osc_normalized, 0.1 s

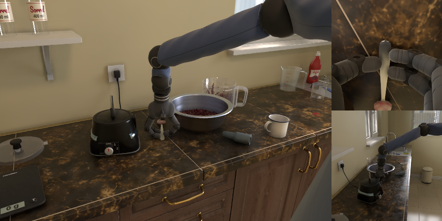R 1008 -221 918, 12 -5 -99, 42 91 1, 9, tips 0 -19 158, 15 13 160, -15 12 159. Camera 92 210 1471, 82 -41 -39, -44 -90 0

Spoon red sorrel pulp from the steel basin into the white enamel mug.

[-0.072, 0.035, 0.072, -0.008, -0.001, 0.049, 1.00, 0.000, 0.000, 0.000, 0.000, 0.000, 0.000, 0.000, 0.000, 0.000]
